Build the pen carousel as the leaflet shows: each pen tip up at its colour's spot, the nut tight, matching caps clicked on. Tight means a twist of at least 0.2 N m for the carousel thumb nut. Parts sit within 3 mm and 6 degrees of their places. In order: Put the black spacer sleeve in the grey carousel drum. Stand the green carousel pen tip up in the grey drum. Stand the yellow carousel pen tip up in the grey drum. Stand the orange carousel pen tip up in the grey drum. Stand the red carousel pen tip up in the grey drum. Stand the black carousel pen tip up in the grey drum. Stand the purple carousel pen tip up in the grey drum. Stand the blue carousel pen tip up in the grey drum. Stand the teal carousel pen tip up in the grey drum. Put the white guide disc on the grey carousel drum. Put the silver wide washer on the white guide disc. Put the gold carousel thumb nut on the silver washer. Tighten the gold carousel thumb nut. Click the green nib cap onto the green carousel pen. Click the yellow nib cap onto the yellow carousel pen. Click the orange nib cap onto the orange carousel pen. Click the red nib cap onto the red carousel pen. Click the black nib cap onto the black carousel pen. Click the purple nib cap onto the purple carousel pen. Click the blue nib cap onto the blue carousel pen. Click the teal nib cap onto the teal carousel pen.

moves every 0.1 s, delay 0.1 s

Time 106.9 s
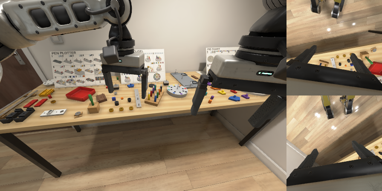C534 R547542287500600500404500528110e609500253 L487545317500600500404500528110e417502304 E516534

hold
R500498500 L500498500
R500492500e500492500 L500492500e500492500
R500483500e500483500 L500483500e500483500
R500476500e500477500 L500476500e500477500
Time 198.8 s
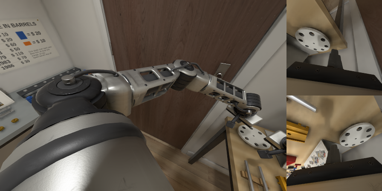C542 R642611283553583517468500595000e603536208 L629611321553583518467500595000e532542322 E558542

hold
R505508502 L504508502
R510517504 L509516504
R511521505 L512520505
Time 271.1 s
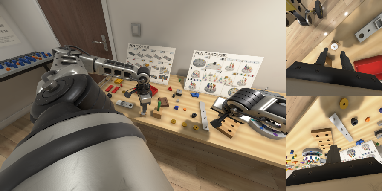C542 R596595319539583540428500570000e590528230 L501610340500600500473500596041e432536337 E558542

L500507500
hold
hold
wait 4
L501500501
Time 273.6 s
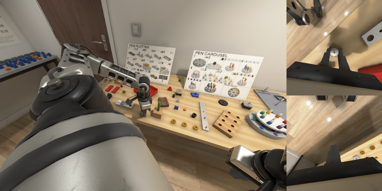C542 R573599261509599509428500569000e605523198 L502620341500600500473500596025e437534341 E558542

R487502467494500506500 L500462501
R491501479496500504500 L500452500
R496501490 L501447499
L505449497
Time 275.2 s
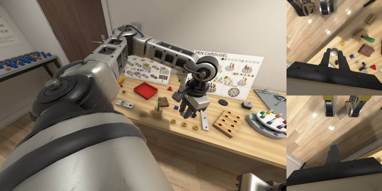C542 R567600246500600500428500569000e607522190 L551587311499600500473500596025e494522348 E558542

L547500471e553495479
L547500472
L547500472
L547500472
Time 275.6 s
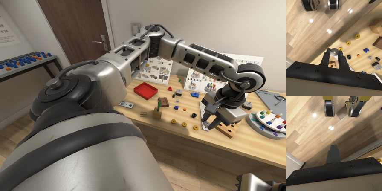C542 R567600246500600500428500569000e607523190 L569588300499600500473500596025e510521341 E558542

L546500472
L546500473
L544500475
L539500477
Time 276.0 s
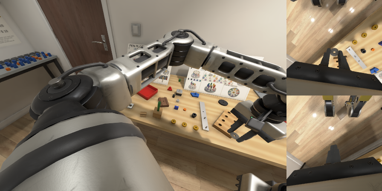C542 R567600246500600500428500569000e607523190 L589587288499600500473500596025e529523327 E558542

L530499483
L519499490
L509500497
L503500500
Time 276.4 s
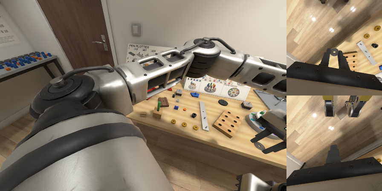C542 R567600246500600500428500569000e607523190 L602587280500600500473500596025e538525314 E558542

hold
hold
L500500500 B501500499
B506500494
B516500485
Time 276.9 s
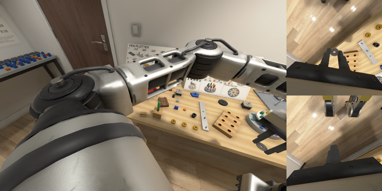C542 R567600246500600501428500569000e607523190 L603587280500600500473500596025e539525313 E558542

B527499474
R501501500 B538499464
R501501499499501500500 B547498455
L501500499 B555498447
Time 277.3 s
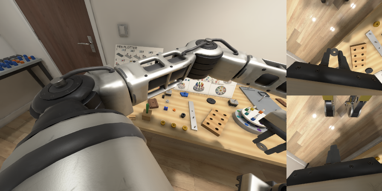C542 R567600246500600500428500569000e605523190 L603587280500600500473500596025e535525313 E558542

B561497440
B565496436
B568495434
B568496434
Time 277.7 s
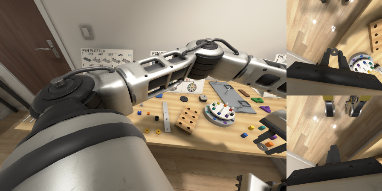C542 R567600246500600500428501570000e604523191 L603587280500600500473500596025e534525312 E558542

B566496435
B563496439
B557497444
B550498451
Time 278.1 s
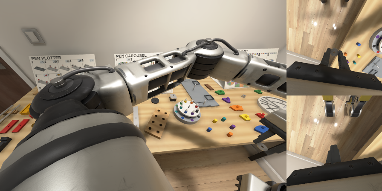C542 R567600246500600500428500570000e606523190 L603587280500600500473500596025e538525313 E558542

R499499500 B541498459
B532499469
B521500479
L499500501 B510500490
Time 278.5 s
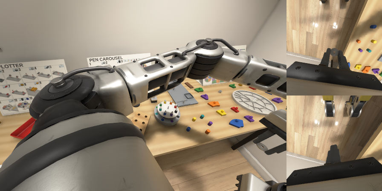C542 R567600246500600500428500570000e606522190 L603588280500600500473500596025e537525313 E558542

L498499501 B502500502
R499500500 B499500515
B500500527
R500500501500499500500 B501500538
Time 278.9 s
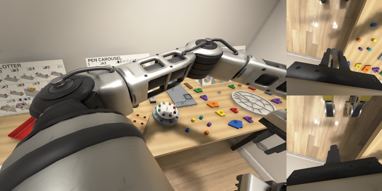C542 R567600246500600500428500570000e607523189 L603587280500600500473500596025e540525313 E558542

R500500501 L500501501 B502500548
L500500501500499500500 B502500558
B502500566
L500500501 B502500572
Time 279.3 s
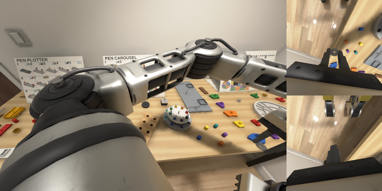C542 R567600246500600500428500569000e606523188 L603587281500600500472500596025e541525312 E558542

B502500576
L499500500 B502500578
B502500579
B502500578
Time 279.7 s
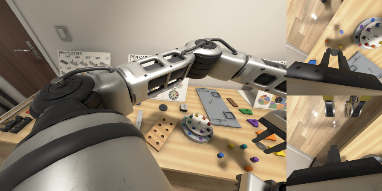C542 R567600246500600500428500569000e606523187 L602587281500600500472500596025e541525312 E558542

B501500576
B501501571
B501501564
B502500555
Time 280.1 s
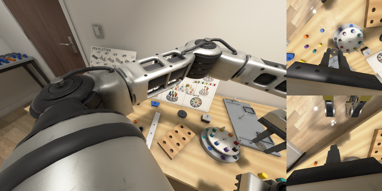C542 R567600246500600500428500569000e606523188 L602587281500600500472500596025e541525312 E558542

B501499545
L501500499 B501500535
B500500524
L500500499 B500500512
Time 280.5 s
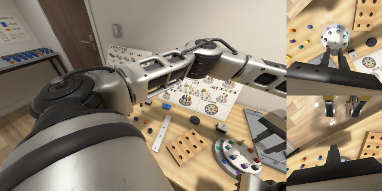C542 R567600246500600500428501569000e607522190 L603587281500600500472500596025e539525313 E558542

hold
R500500499
hold
hold
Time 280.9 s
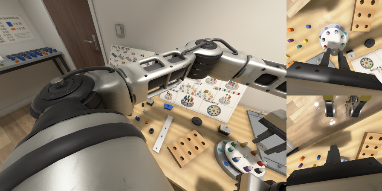C542 R567600246500600500428500569000e607522190 L602587280500600500472500596025e539525313 E558542

E495501
E477504
E451508
E432511
E433511
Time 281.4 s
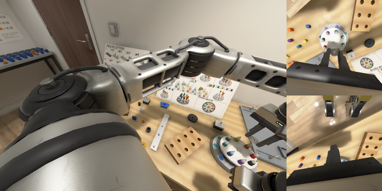C543 R564599254500600500420500561000e610522203 L596587292500600500461500592025e529525317 E551543

E454508
hold
hold
hold
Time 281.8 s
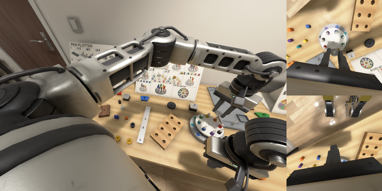C545 R558599266500600500410500544000e613521224 L582586309500600500444500583025e511524321 E540545

hold
hold
hold
R488500500 L499509498
R476500501 L499519496
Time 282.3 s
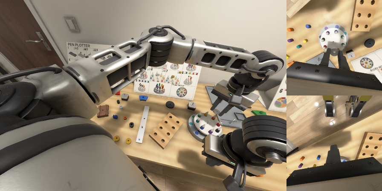C545 R558599266500600500410500544000e613521225 L581586310500600500444500583025e510524321 E540545

R465501502 L498527496
R462501502 L499529496
R468501501 L499525497
R479500501 L500517499
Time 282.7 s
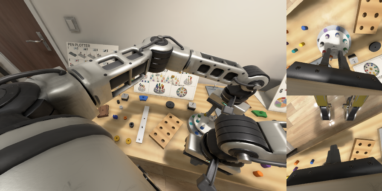C545 R543599267501600500410501543000e607522237 L581598308500600500444500583025e511529321 E540545

R490500500 L500508500
hold
hold
hold
hold
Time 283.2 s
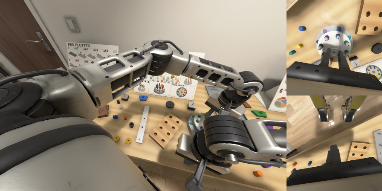C545 R539599267501600500410501543000e603523241 L581601308500600500444500583025e511532321 E540545

L501503500
L501507500
L501510500
L500510501
L500510500
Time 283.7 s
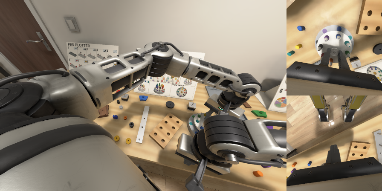C545 R539599267500600500410500543000e603523241 L581603308500600500444500583025e511533320 E540545

L500509500
L500506499
hold
hold
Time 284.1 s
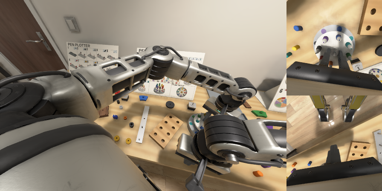C545 R539599267500600500410500543000e603523241 L581607308500600500444500583025e512535320 E540545

L500500500
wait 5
L500500500500500500510
hold
hold
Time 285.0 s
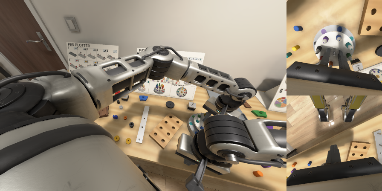C545 R539599267500600500410500543000e603523241 L581607308500600500444500583035e512535320 E540545

hold
L500494500
L500482500
L493471501500498500500
L480465504500495500500
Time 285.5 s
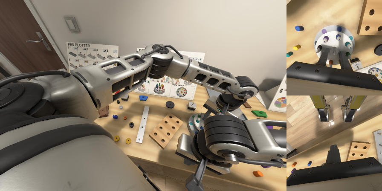C545 R539599267500600500410500543000e603523241 L581604308500600500444500583035e511533320 E540545

L466471508500492500500
L454485510500489500500
L447497510500486501500
L444501511499485501500
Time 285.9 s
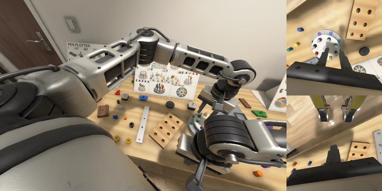C545 R539599267500600500410500543000e603523241 L565593311501600500433500574035e494525332 E540545

L444501512499486501505e450493519
L443501512500486501500
L444500511500486500500
L444501511500486500500
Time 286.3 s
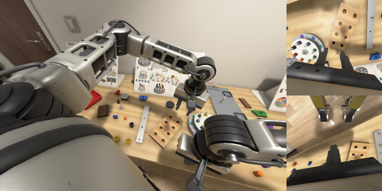C545 R539599267500600500410500543000e603523241 L544592315500600500421500561040e477522338 E540545

L444501511500486501500
L444501511499486501500
L444501512499486501500
L444500512500486501500e440502487
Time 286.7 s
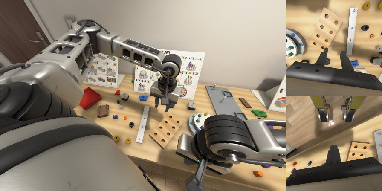C545 R539599267500600500410500543000e603523241 L521592320501600500410501543040e452523340 E540545

L445500511500486501500e440504482
L445500511500486501500
L444501511500486501500
L445501511500486500500
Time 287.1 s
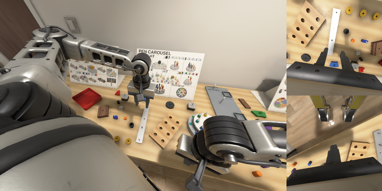C545 R539600267500600500410500543000e603524242 L494594325500600500402500521040e420528328 E540545

L445500512500486500500e447517456
L445500511500486501500e453518451
L445500511500486501500e460518450
R500499501 L445499511500486501500e466515449
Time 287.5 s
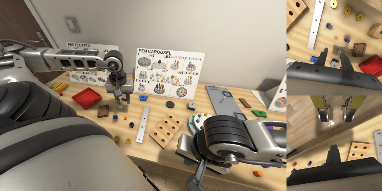C545 R539599267500600500410500543000e603523241 L474593329501600500400501503040e403532313 E540545

L444500512500486501500e474514451
L444501512500486501500e480511454
L445500512500486500500e485511457
L445500511500486500500e490508463
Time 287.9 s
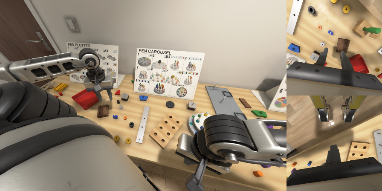C545 R539599267500600500410500543000e603523241 L447593335500600500402500480040e390539288 E540545

L445500511500486501500e493505469
L445500511500486501500e495503474
L445500512500486501500e497501481
L445500512500486501500e498501486
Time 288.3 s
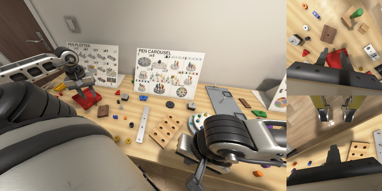C545 R539599267500600500410500543000e603523241 L427593339501600500407501463040e388541278 E540545

L445500512500486501500e499501491
L445500511500486501500e499501493
L445500512501486500500e500500499
L445500512501486500500e500498503
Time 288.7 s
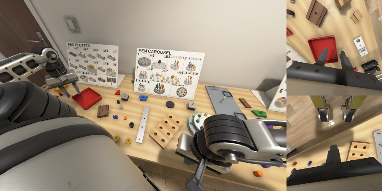C545 R539599267500600500410500543000e603523241 L400592344500600499418500442040e387541274 E540545

L445500512500486501500e501498509
L445500512500487501500e502498513
L447505512500487501500e503498518
L451514511500487501500
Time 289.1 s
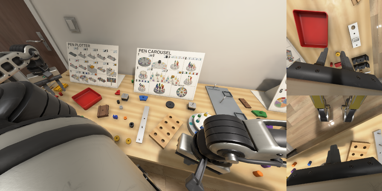C545 R539599267500600500410500543000e603523241 L379593348501600500430500429040e388541277 E540545

L464526509500491501500
L481538506501496501500
L494539503e503512507
L500530502e503512503
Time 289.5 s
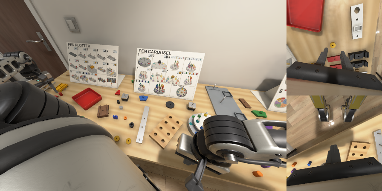C545 R539599267500600500410500543000e603523241 L364606351501600500440500420040e390543285 E540545

L501517501
hold
L500501500
hold
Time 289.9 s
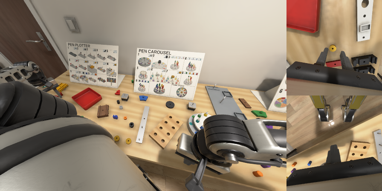C545 R539599267500600500410500543000e603523241 L364612352500600500440500420040e390545285 E540545

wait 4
L500506503
L500513505
L500517505500499500500
L500516502
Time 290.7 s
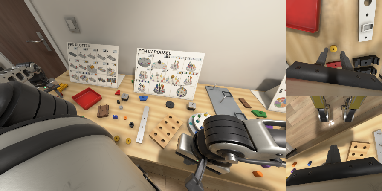C545 R539599267500600500410500543000e603523242 L364615353500600500440500420040e391546287 E540545

L500513500
L500510499
hold
L500502500
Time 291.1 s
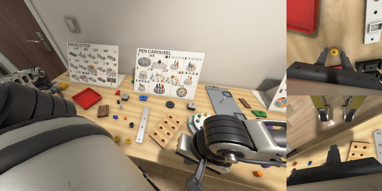C545 R539599267500600500410500543000e603523242 L364621353500600500441500419040e392547289 E540545

hold
L500500500500500500460
hold
hold
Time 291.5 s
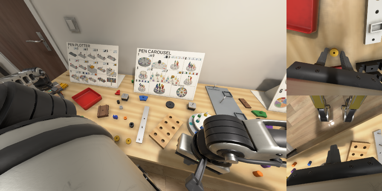C545 R539599267500600500410500543000e603523242 L364621353500600500441500420025e392547289 E540545

hold
L500493500
L500481500
L500467500e496492492
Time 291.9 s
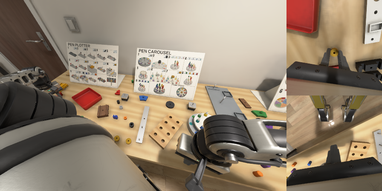C545 R539599267500600500410500543000e603523241 L364619353500600500441500419024e392547289 E540545

L500454500
L505448499499501500500
L513449497499502500500
L527461494500503500500e495494485
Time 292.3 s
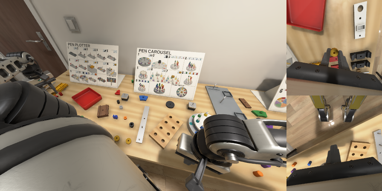C545 R539599267501600500410501543000e603523241 L365599353500600500440500420024e389541285 E540545

L542479491500505500500e496502481
L553493490500506500500e497505481
L557499488499506499500e498504485
L558501487499507499500e499504489
